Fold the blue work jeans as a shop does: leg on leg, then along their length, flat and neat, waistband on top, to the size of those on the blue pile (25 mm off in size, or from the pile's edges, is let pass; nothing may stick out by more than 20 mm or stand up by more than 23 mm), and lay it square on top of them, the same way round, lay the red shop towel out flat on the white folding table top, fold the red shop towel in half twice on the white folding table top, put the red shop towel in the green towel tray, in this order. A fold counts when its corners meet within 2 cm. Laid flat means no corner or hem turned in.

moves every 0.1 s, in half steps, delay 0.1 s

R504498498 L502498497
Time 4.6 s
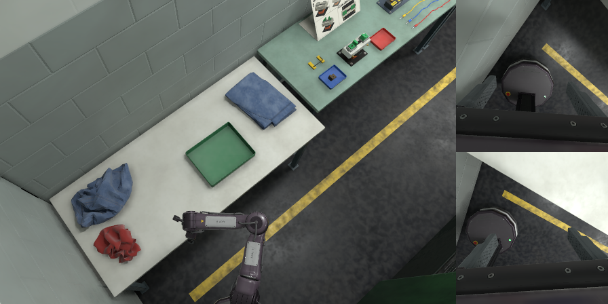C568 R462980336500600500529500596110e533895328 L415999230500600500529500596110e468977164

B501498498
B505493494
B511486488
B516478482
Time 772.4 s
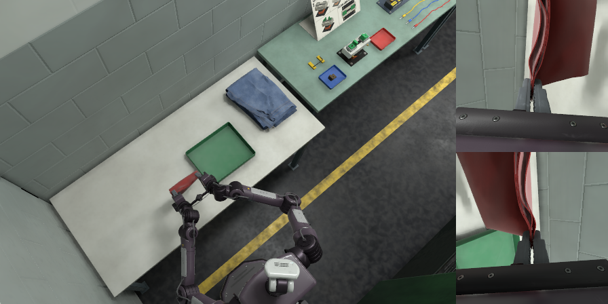C568 R461978410442554560465416542004e581964366 L432979386453554569533584457005e457974261

B516473500
B521466499
B525459499
B529453500
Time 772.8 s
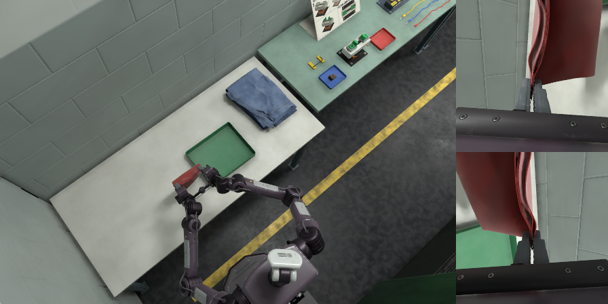C568 R466979422442554560465416542004e586964378 L437979398453554570533584457005e461974273

B532449500
B534446500
B534445500
B534444499
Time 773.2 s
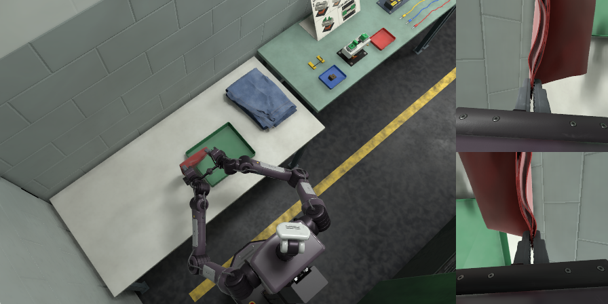C568 R475979447442555560465416542004e595964403 L446979423453554570533584457005e470974298

B534445499
B533448500
B530453500
B526458499
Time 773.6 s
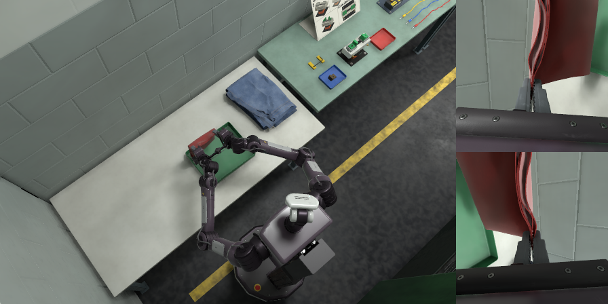C568 R486979478442555560465416542004e607964435 L457979454453554569533584457005e482974331

B522464499
B518471500
R500496493 B513479500
B507488500
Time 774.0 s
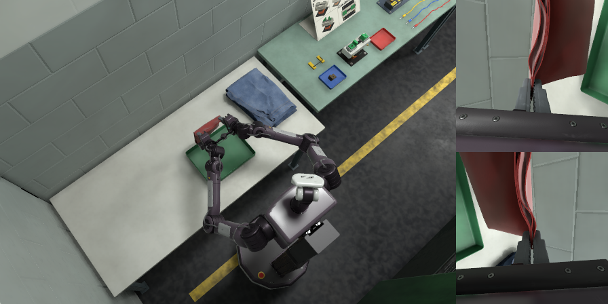C568 R492979493442554560465416542004e611964448 L463979469453554569533584457005e486974343

hold
hold
hold
hold
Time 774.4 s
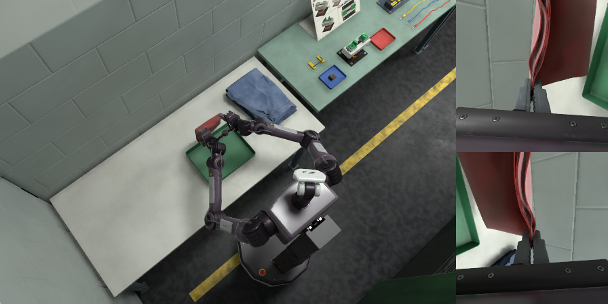C568 R493979496442554560465416542004e613964451 L464979472453554570533584457005e488974346

hold
hold
hold
hold
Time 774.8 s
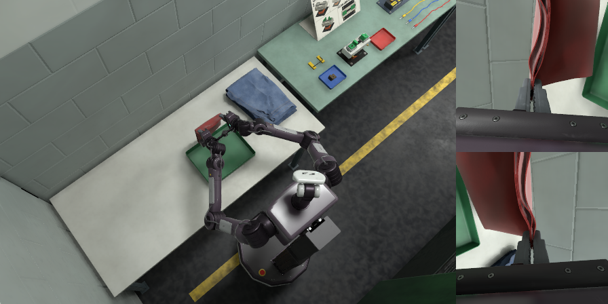C568 R493979496442555560465416542004e612964451 L464979472453554570533584457005e488974347

hold
hold
hold
hold
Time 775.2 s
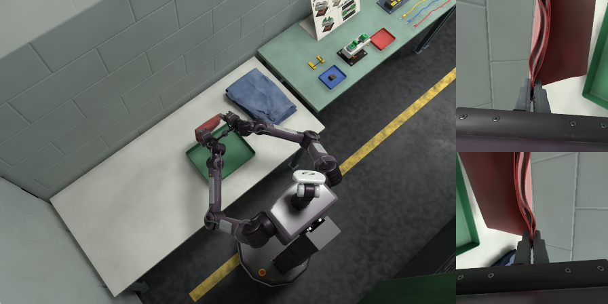C568 R493979496442554561465416542004e613964451 L464979472453554570533584457005e488974347

hold
hold
hold
hold
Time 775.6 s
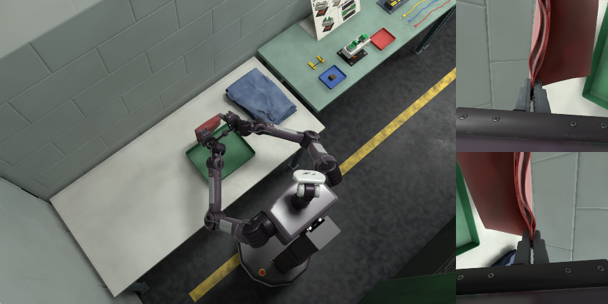C568 R493979496442555561465416542004e613964451 L464979472453554570533584457005e488974347

hold
hold
hold
hold
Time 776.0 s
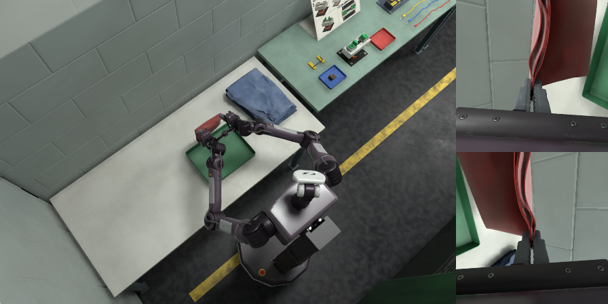C568 R493979496442554561465416542004e613964451 L464979472453554570533584457005e488974347

hold
hold
hold
hold
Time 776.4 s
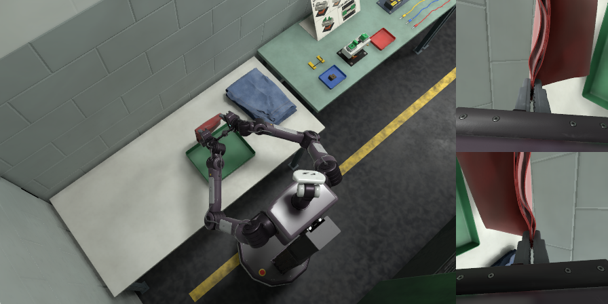C568 R493979496442554561465416542004e613964451 L464979472453554570533584457005e488974347

hold
R503506495500504500500 L501508498500504500500
R504516491500508500500 L498518499500508500500
R503518488502510501500 L496522499500510500500
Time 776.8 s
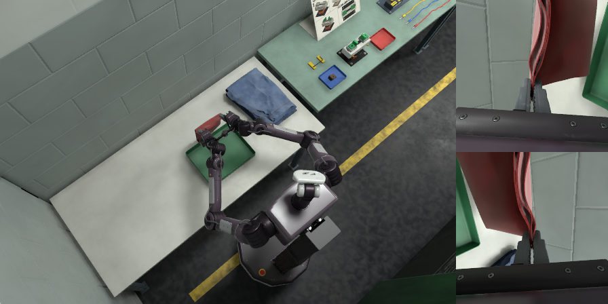C568 R493979496443555561465416542004e612964451 L464979472454554570533584456005e488974346

R505516489502510501500 L494520498500510500500
R505518489501510498500 L495522497500510500500
R505520489501510498500 L496522495500510500500
R506520492500510500500 L498522496499510502500
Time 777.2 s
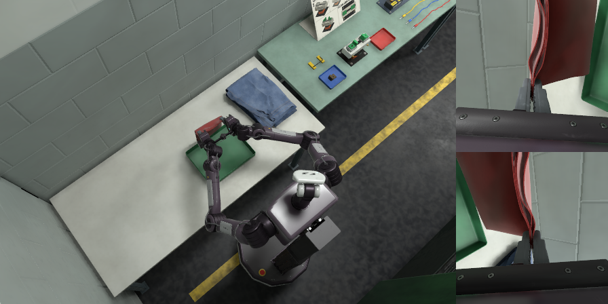C568 R494984494447554565469416545004e612964451 L463985473460555573530584454005e488976344

R507520493500510500500 L498524499501508503500
R507520493 L498522499502504501500
R506520492 L499522494500502500500
R506520492502502501500 L499522494
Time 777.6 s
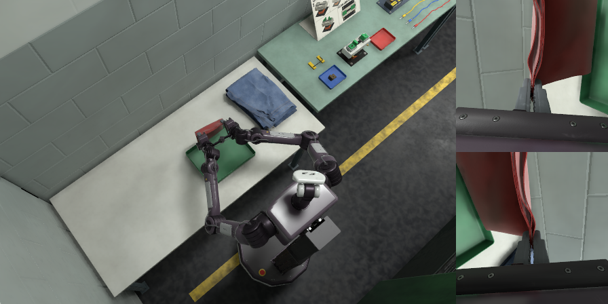C568 R494989492452555568471416547004e612964451 L462990473464554576526584453005e488976342

R503518492 L499522494
R503518495500502500500 L499520494499500502500
R504520493 L502520494499502502500
R504518493 L504520493
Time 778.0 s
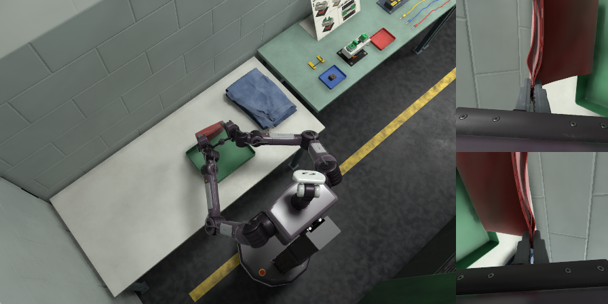C568 R495993491452554569472416547004e612964451 L462995472465555576526584452005e488977341

R506516495 L506520492
R506514495 L506518492
R504516493 L506516492500498500500
R506514492500498500500 L507514490
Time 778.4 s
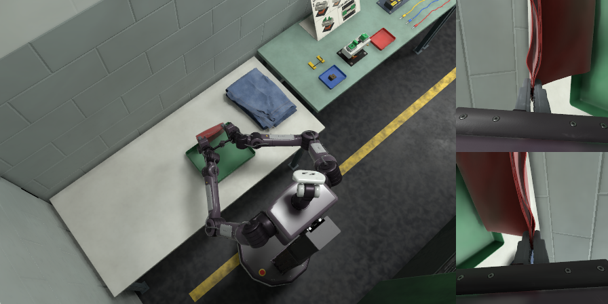C568 R495998490452554569472416547004e613964451 L463999471465555576525584452005e489978339

R507512493 L508512488498498499500
R507512493498498499500 L510510490
R507514493 L510510490499496502500
R507514493500498500500 L510512490499496502500
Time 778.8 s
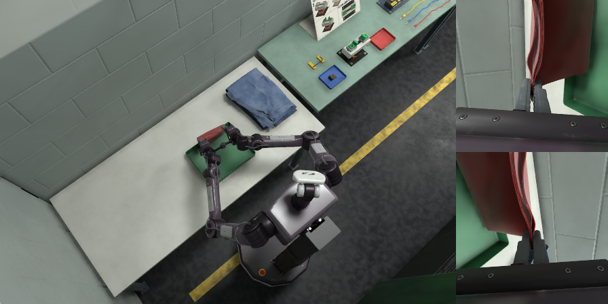C568 R496999488452555568471417547004e614964451 L464999469465555575527583452005e489979337

R507512493500498500500 L510512490498498499500
R508512491498498499500 L511512488498498499500
R510514490498498499500 L509512487
R508514491498498499500 L509512487498498499500
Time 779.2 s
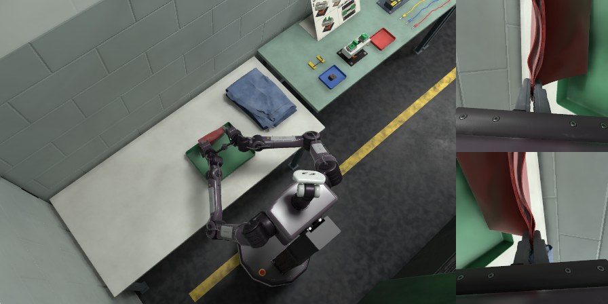C568 R498999487451556566470418548004e616965451 L466999467463556574529583451005e490980335

R508514491498498499500 L509512487
R508514491498498499500 L511512488497498501500
R508512491498498499500 L509512487497498501500
R508512491498498499500 L511512488498498499500
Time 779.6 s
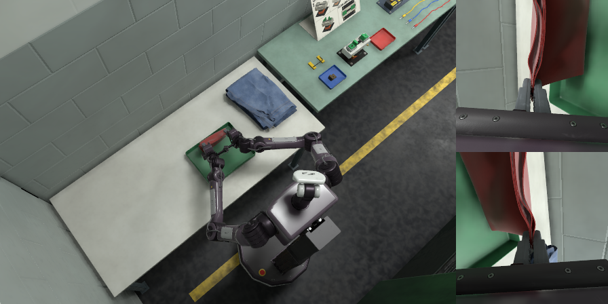C568 R499999485450558565468418548004e617966450 L468999464462558573530582451005e490980334

R510514490498498499500 L511512488498496499500
R511514488498498499500 L509514487
R511514491498498499500 L510514485497498498500
R510512490498498499500 L510512485497498498500
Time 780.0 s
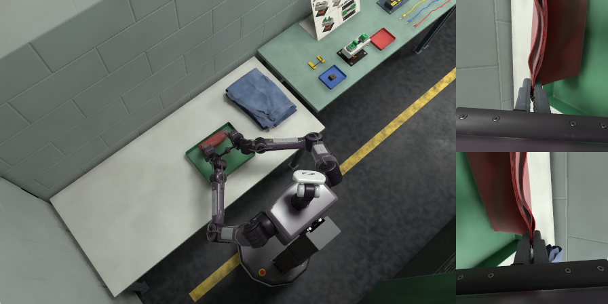C568 R501999483450559563467420549004e619967450 L470999462461559571532581450005e491981331

R508512488498498496500 L509512487496498499500
R508512488498498496500 L507512486496498499500
R510514490498498499500 L507512486497498498500
R510514490498498499500 L510514485497498498500
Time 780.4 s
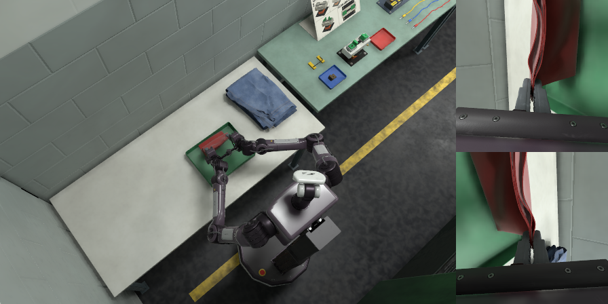C568 R503999481450561561464421550004e620967449 L472999459461561569533579448005e492982330

R508512488497498498500 L509514487
R506506492498498499500 L506508492498498499500
L502502497500498500500
hold
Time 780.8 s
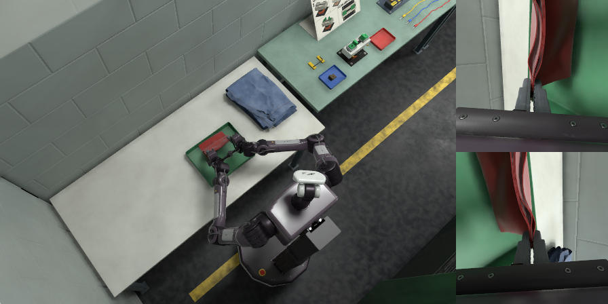C568 R504999479449563559463422551004e621968449 L474999457461563567535578448005e492982329

hold
hold
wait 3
R505504496 L503502495
R507508493 L507506490
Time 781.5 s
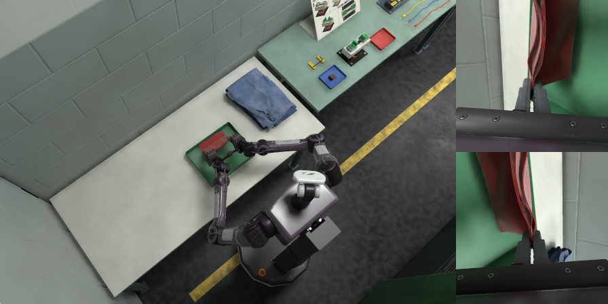C568 R504999479449563559463422551004e622968449 L474999457461563567535578448005e492982329

R508510491 L508508488
R510508490500498500500 L507508490500498500500
R511508491 L508508491
R511508491 L508508491
